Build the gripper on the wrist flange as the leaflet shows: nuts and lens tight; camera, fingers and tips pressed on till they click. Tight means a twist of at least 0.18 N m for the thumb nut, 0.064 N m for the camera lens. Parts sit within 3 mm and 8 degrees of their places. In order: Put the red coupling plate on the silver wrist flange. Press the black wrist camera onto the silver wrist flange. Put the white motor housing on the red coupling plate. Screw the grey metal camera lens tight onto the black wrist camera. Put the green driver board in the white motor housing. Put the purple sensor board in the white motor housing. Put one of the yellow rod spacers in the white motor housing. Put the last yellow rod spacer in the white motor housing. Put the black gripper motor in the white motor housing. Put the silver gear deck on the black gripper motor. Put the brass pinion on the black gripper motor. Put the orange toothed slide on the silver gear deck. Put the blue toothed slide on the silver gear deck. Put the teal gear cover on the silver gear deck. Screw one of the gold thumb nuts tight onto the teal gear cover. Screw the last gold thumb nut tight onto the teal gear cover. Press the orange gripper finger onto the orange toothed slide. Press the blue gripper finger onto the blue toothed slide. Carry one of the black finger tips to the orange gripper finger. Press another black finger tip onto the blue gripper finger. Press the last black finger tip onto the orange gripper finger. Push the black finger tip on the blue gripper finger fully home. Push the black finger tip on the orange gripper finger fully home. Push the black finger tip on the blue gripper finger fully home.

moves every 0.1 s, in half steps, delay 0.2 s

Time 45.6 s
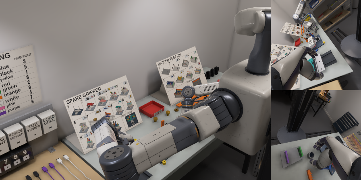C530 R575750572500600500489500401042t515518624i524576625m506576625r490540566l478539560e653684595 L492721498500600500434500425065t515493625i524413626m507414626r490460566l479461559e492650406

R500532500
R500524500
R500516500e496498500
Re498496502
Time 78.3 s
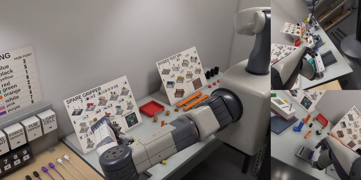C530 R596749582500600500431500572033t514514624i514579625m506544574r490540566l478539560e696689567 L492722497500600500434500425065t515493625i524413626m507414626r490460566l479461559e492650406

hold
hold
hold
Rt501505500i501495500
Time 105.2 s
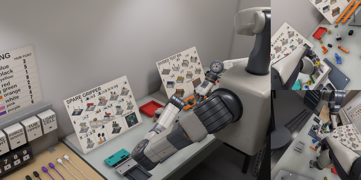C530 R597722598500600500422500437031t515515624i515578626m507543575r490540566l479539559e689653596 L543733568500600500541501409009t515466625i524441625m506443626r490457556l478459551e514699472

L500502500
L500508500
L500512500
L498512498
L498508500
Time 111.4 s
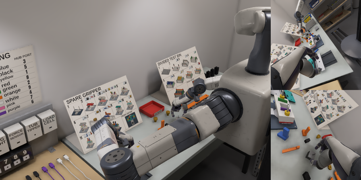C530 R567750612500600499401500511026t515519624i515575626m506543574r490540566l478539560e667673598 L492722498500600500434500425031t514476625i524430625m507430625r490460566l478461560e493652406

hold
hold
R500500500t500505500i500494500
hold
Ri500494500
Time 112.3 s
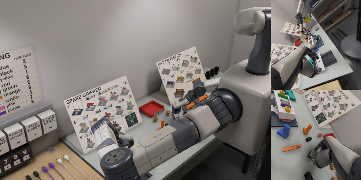C530 R567753612500600500401500511017t515524624i515569626m506543574r490540566l478539560e666674598 L492722498500600500434500425031t514476625i524430625m507430625r490460566l478461560e493652406

Rt500503500i501494499
Rt501511497i502487496m500500498r500500498l501501498
Rt501518494i503479493m500500497r500500497
R500498500t501521493i503478492m500500497l501500497
R500486500t502521494m500500497r500500497l501500497
R498468496502502500500m500500497r500500497
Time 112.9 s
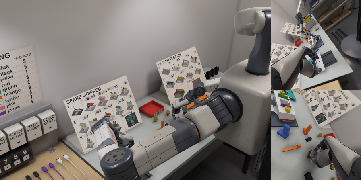C530 R567753612500600500401500511013t515526624i515564625m507543573r490540565l479540558e666674598 L492722498500600500434500425031t514476625i524430625m507430625r490460566l478461560e493652406

R487450482502508500500m500500497r500500497l500500498
R475438459500514500500m500500497r500500497l500500498
R456434431498524500500
R443434408500532500500m500500497r500500497l500501498
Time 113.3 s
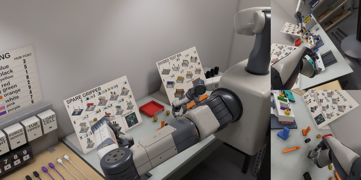C530 R566748611500600500401500513012t515526624i515563625m507544569r490540561l479540555e667673598 L492722498500600500434500425031t514476625i524430625m507430625r490460566l478461560e493652406

R433432396500538500500
R431430394500542500500m500500497r500501498l500501498
R431432394500542500500
R431436392500542500500e385548474
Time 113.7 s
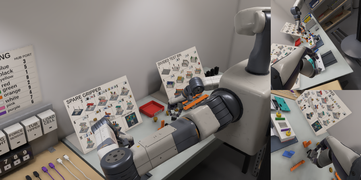C530 R556736596500600500405500531012t515526624i515563625m507544566r491540558l479540553e662678597 L492722498500600500434500425031t514476625i524430625m507430625r490460566l478461560e493652406

R431450392500540500500m500501498r499501499l500501499
R431476392500540500500
R441522404500534498500
R454558426500526498500r500502499
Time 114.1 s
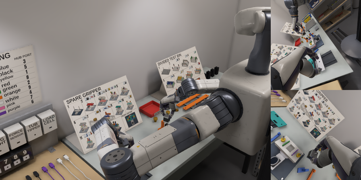C530 R544724576499600500417500556013t515526624i515563625m507544564r490541557l479541552e642687592 L492722498500600500434500425031t514476625i524430625m507430625r490460566l478461560e493652406

R474566453500516498500e461532455
R485552471500510500500
R494530488
R498516496
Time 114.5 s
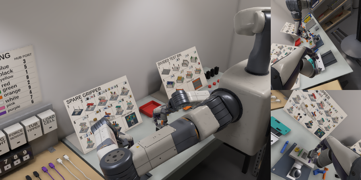C530 R534731561500600500429500570013t515526624i515563625m507545563r490542556l478542551e626696581 L492722497500600500434500425031t514476625i524430625m507430625r490460566l478461560e493652406

hold
hold
hold
hold
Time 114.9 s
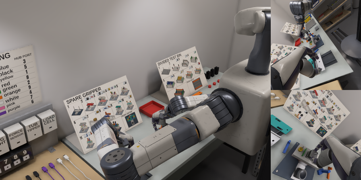C530 R533735559500600500430500572013t515526624i515563625m507545563r490543556l478542551e625698579 L492722498500600500434500425031t514476625i524430625m507430625r490460566l478461560e493652406

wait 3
R498502498504500500500
R496506498506500500500
R496508498506500500500
R498508500504500498500
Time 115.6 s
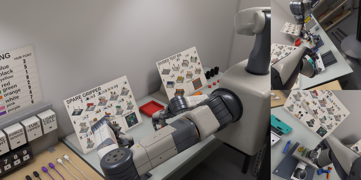C530 R533735559500600500430500572013t515526624i515563625m507545562r490543556l478542551e625698579 L492722498500600500434500425031t514476625i524430625m507430625r490460566l478461560e493652406

R500508500
R500508500
hold
hold
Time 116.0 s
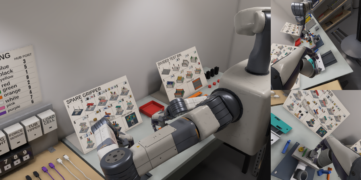C530 R533737559501600503430498572013t515526624i515563625m507545562r490543556l478542551e624698578 L492722498500600500434500425031t514476625i524430625m507430625r490460566l478461560e493652406

R500500500
hold
hold
R502506500
R502512500
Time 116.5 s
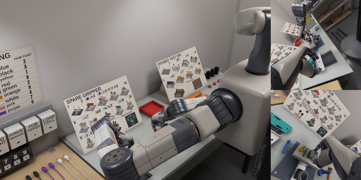C530 R533738559501600503430498572013t515526624i515563625m507545562r490543556l478542551e624698578 L492722498500600500434500425031t514476625i524430625m507430625r490460566l478461560e493652406

R500518500
R500518500
R500518500
R500516500
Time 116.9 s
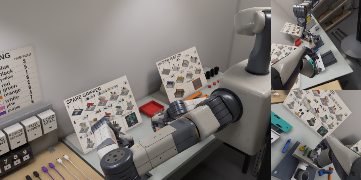C530 R533740559501600503430498572013t515526624i515563625m507545562r490543556l478542551e625699577 L492722498500600500434500425031t514476625i524430625m507430625r490460566l478461560e493652406

R500514500
R500510500
R500506500
hold
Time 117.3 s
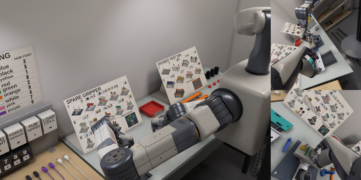C530 R533743559501600503430498572013t515526624i515563625m507545562r490543556l478542551e625700576 L492722498500600500434500425031t514476625i524430625m507430625r490460566l478461560e493652406

hold
hold
Rt501511497i502490497 L500510506500486500500t501511500i500489500m500489500
R500498500t499500500i500499500 L501520516500470500500t501518500i500481500m500481500
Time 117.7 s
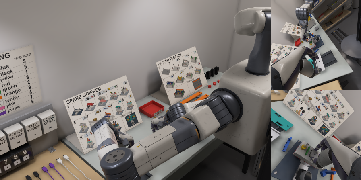C530 R533744559501600503430498572013t515526624i515563625m507545562r490543556l478542551e626700576 L492722498500600500434500425031t514476625i524430625m507430625r490460566l478461560e493652406

Rt500498500i500502500 L505536528500446500500
R500494500t500496500i500504500 L505548538500428502500i500491500
R500484500t500493500i500509500m500500502r500499502l500499501 L507552540500420502500
R500470500i500509500m500499507r500497503l500500503e496490510 L507548540500422500500
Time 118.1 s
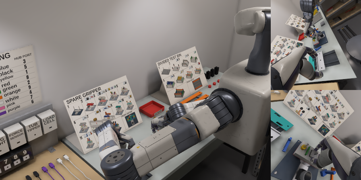C530 R533744559501600503430498572016t515524624i515566626m507545563r490543556l478542551e626700576 L492726501500600500454500411065t515492625i524413625m507413625r490460566l478461560e493653405

R502458502500498500500t500497500i500506500m500498508r500498506l500499503e495486516 L509546542502424500500e516562511
R506450504500496500500m499499507r500499504l501498506e499482522 L507548544502422500500e532598513
R516446511500490500500m499500505 L507552544502418502500e545620519
R543452525500472500500r500500502l500500503 L503552544502412502500
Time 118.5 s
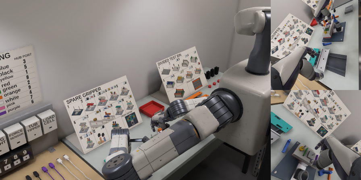C530 R533738560501600503430498571025t515519624i515575625m507543570r490540560l478541554e625698578 L494736509501600499503499400068t515494625i524412626m507411625r490460566l478461560e494659407

R575466546498450498500m500500502r500500502l500500502 L505552546500412502500
R606478565498432498500r500500502 L505544540500426502500
R622480576496422498500m500500501r500500502 L505532530500446504500
R630482578496414498500r500500502e684372572 L502520514500470504500
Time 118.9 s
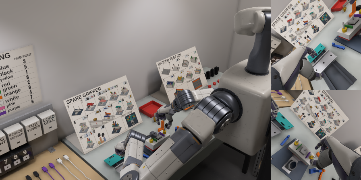C530 R542730565501600503416499554025t515519624i515575625m506543573r490540563l478540558e634693586 L495746517501600500555499416068t515494625i524412626m507411625r490460566l478461560e503682413

R628482576496414500500r500500502e664358549 L500512504
R614482568496424500500e631364530
R598484561496434500500
R588486559496440500500
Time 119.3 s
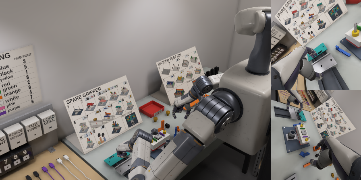C530 R566726579500600502400500502025t515519624i515575625m506543574r490540565l478539559e666671599 L495749520500600501569501428068t515494625i524412626m507411625r490460566l478461560e509692418

R588488559498442500500
R588488559498442500500
R584488555498444500500
R573490546496452500500
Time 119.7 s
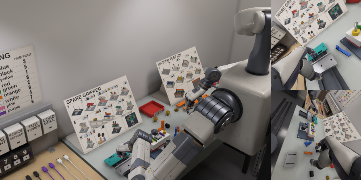C530 R584724590500600502407500464025t515519624i515575625m506543574r490540566l479539559e683654600 L495750520500600500569501428068t515494625i524412626m507411625r490460566l478461560e509692418

R553494532496464498500
R527496517498480498500
R510500506
R502500502
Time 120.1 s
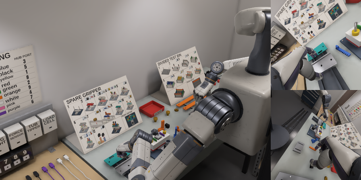C530 R596722597500600500421500439025t515519624i515575625m506543574r490540566l479539559e689650597 L495749520500600500569501428068t515494625i524412626m507411625r490460566l478461560e509692418

hold
hold
L500510500
L500522500498500498500
L502532500
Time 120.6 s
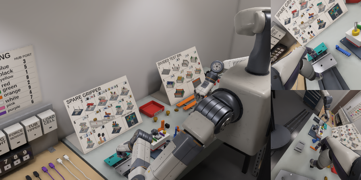C530 R597722598500600500422500438025t515519624i515575625m506543574r490540566l479539559e689649597 L495749520500600500569501428068t515494625i524412626m507411625r490460566l478461560e509692418

L502532500
L500524500
L500516500
hold
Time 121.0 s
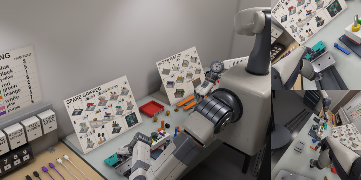C530 R597722598500600500422500438025t515519624i515575625m506543574r490540566l479539559e689649597 L495755520501600499569499428068t515494625i524412626m507411625r490460566l478461560e510694419

hold
hold
Lt500496500i500504500m500505500
hold
Li500504500m500505500
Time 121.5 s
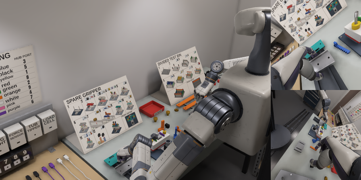C530 R597722598500600500422500438025t515519624i515575625m506543574r490540566l479539559e689649597 L495756520501600499569499428068t515494625i524412626m507411625r490460566l478461560e511695419

Lt500497500i500504500m500505500
Lt500497500i500504500m500505500
Lt500497500i500505500m500505500
Lt500497500i500505500m500502500
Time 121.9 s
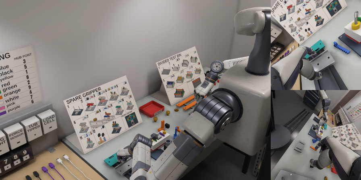C530 R597722598500600500422500438025t515519624i515575625m506543574r490540566l479539559e689649597 L495756520501600499569499428057t515490625i524417626m507418625r490460566l478461560e511695419

Lt500501500i500505500m500499500
L500500498t500497500i500501500m500502500
Lt500489499i499504499m500506499r500500498l501500498
Lt501482498i499507499m499509498r500500497
Lt501482498i499508499l501499497
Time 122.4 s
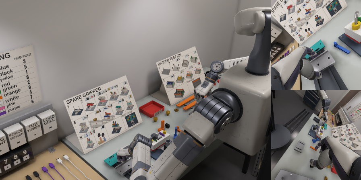C530 R597722598500600500422500438025t515519624i515575625m506543574r490540566l479539559e689649597 L495756520500600499569499428054t516489625i524420626m507420625r490460566l478461560e511695419

L500498500t501482497i499510499m500510498r500500497l501500497
L500484500m500510498r500500497l501500497
L502466504r500500497l500500498
L511444516r500500497l500500498
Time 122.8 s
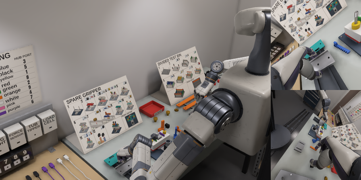C530 R597722598500600500422500438025t515519624i515575625m506543574r490540566l479539559e689649597 L495756519501600499569499428051t516487624i524421625m506421625r490460562l479461556e511694419

R500500500 L529428531
L550416552t500481498r500499497l500499498e492514552
L564412568e496522576
L573412580500500500500e501530598
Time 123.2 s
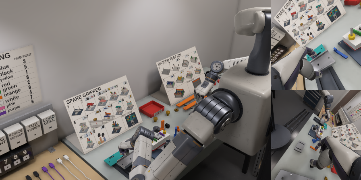C530 R597722598500600500422500438025t515519624i515575625m506543574r490540566l479539559e689649597 L498745523500600500569500428051t516488624i524422625m506422625r490460559l479461554e510694421

L577420585r499499499l500499498e510532612
L585446591e524536623
L591474595e538534625
L591496597t501481497r500499499l500499499e546530622
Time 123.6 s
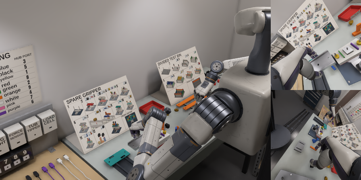C530 R597722598500600500422500438025t515519624i515575625m506543574r490540566l479539559e689649597 L512730538500600500569500428051t515488625i524422625m506422625r490459557l478459552e510699437

L585500591e546520610
L566506570
L545508545
L521510521
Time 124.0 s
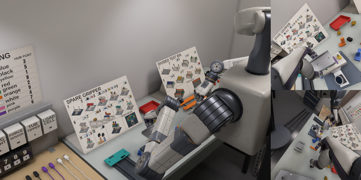C530 R597722598500600500422500438025t515519624i515575625m506543574r490540566l479539559e689649597 L529728555500600499569499428051t515487624i524422625m506422625r490458556l478458551e518705460

L508508508
hold
hold
hold
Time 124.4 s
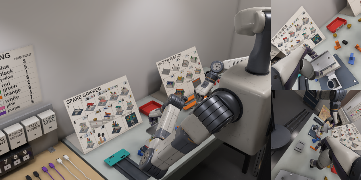C530 R597722598500600500422500438025t515519624i515575625m506543574r490540566l479539559e689649597 L533730560500600500569500428051t515487624i524422625m506422625r490458556l478458551e522706467

hold
hold
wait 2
L500502500
L500506500500498502500
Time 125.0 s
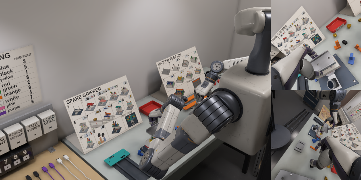C530 R597722598500600500422500438025t515519624i515575625m506543574r490540566l479539559e689649597 L533730560500600500569500428051t515487624i524422625m506422625r490458556l478458551e522706467

L500510500
L500510500
L500508500
L500508500
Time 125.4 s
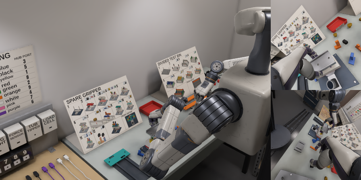C530 R597722598500600500422500438025t515519624i515575625m506543574r490540566l479539559e689649597 L533732560499600500570500428051t515487624i524422625m506422625r490458556l478458551e522706466

hold
hold
hold
L500504500
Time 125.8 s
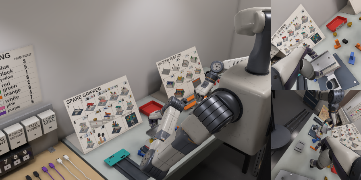C530 R597722598500600500422500438025t515519624i515575625m506543574r490540566l479539559e689649597 L533733560499600500570500428051t515487624i524422625m506422625r490458556l478458551e523706466

L500508500
L500510500
L500508500
L500506498
hold
